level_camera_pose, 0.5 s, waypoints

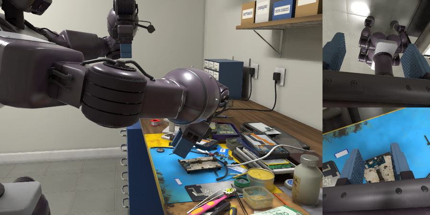R 50 285 734, -50 87 -2, -4 0 100, 46. L -133 43 1074, 0 100 0, 15 0 -99, 94. Camera 346, 0 23 97, 100 0 0
R513571433450587498496500600046 L467511518500600500515500401094

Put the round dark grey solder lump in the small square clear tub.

R507571447458587527554500584046
